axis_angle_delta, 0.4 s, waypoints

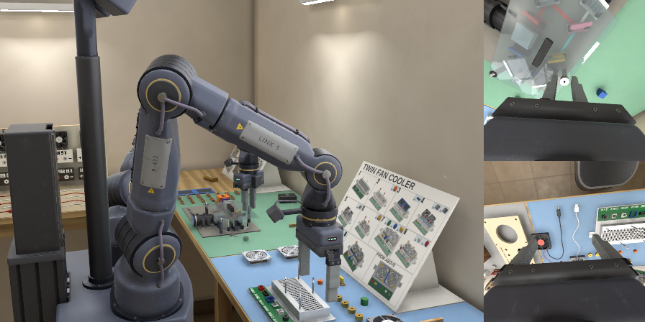R 360 -369 161, 0 0 -100, 0 100 0, 110. L 490 442 64, 0 -1 -100, 85 52 0, 27. Base. Camera -62 -1230 605, 29 93 -21, 95 -30 0

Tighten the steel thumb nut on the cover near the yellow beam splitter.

right position: 0.0 0.0 0.0
left position: 0.0 0.0 0.0; rotation: 0.00 0.01 1.00 53.6
base: 0.0 0.0 0.0
